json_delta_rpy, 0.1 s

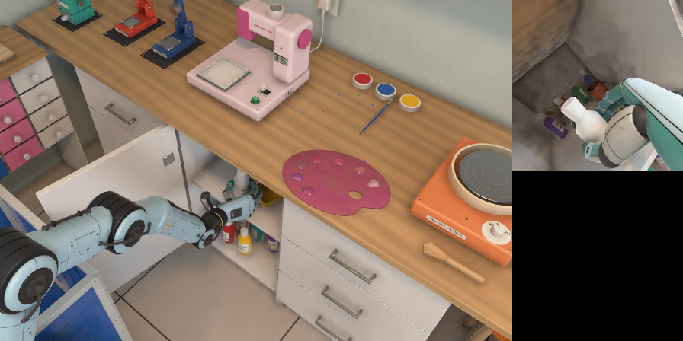R 121 824 111, -60 74 -30, 77 63 0, 44, tips 18 24 148, 25 86 149, 4 86 150, -15 83 145, -33 82 130. Camera 802 67 1365, -41 50 -76, 77 63 0

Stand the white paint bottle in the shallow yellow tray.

{"arm": {"position": {"x": 5.4, "y": 15.8, "z": 0.0}, "grip": 0.26}}
